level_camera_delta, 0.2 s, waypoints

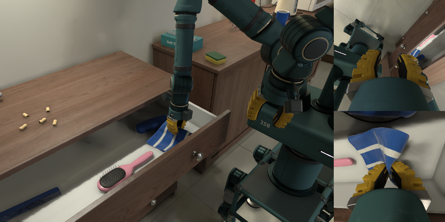R 40 635 761, -7 100 -7, 71 10 69, 2. L 233 357 473, -10 99 11, -95 -13 28, 37. Camera 1365, 0 59 81, 100 -1 0

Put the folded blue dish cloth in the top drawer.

R516520516499500502501 L500500500500500500498
